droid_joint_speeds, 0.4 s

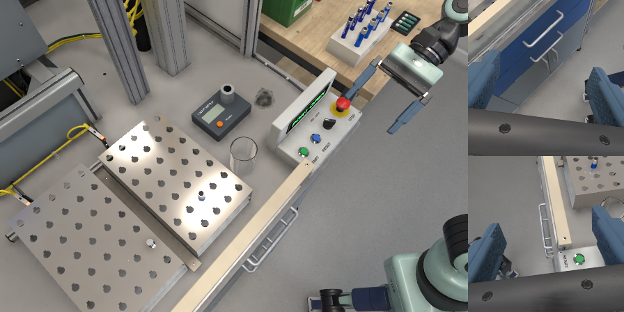R joints 16 -24 -37 96 35 89 73, 178 -408 1164, 64 52 -57, 68 -72 11, 94. L joints -13 -6 -2 105 31 69 73, 289 60 1125, 5 -78 -63, -96 13 -23, 94. Torso joints 280. Camera 486 -64 1675, -6 -45 -89, -100 6 4

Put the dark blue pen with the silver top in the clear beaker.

[0.12, 0.02, 0.05, -0.03, 0.01, 0.08, -0.01, 0.00, 0.12, -0.03, 0.12, 0.04, 0.01, 0.03, 0.03, 0.00, 0.068]
